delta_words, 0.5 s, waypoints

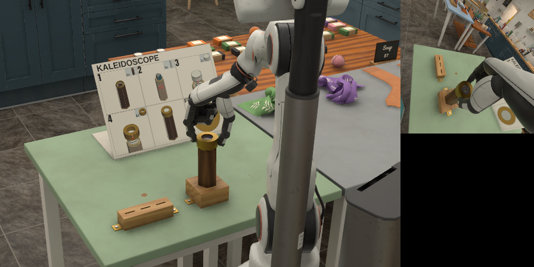R 37 851 1594, 0 100 0, -98 0 19, 31, tips 24 32 177, 20 105 178, 9 63 99, -14 58 88, -31 58 80. Camera 1043, 1 47 88, 100 -2 0

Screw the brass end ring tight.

R right 0 tipaway 0 close 5t469507500i528495500m500500500l500500500
